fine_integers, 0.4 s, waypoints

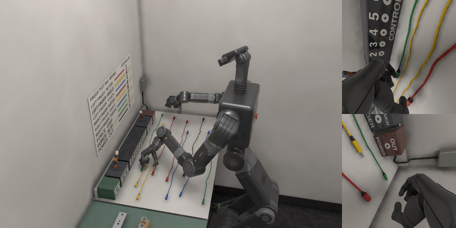R 520 -454 84, 9 -64 -77, 99 12 2, 6, tips 17 32 106, 18 62 107, 6 43 74, -10 40 66, -21 39 60. L 456 157 24, -23 62 -75, -97 -11 21, 31, tips 16 -14 110, 16 -77 108, 6 -43 75, -10 -40 66, -21 -39 59. Base. Camera -180 1482 1296, 29 -80 -53, -94 -34 -1
51993,-45443,8382,16921,19012,-5967,642,1730,3154,10612,1797,6249,10738,606,4344,7400,-984,4002,6605,-2142,3915,5954,45590,15732,2355,-19342,18576,9190,3083,1587,-1427,10959,1592,-7670,10840,569,-4348,7471,-1002,-4021,6622,-2100,-3874,5924,0,0,0

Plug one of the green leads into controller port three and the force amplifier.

53367,-45297,6971,17018,18958,-5998,660,1728,3135,10623,1788,6262,10743,601,4344,7409,-991,4018,6543,-2107,3908,5892,45263,15693,3981,-19343,18564,9222,1052,1751,-2934,10586,1711,-6533,10750,567,-4348,7461,-1008,-4035,6594,-2069,-3872,5921,7,-8,0
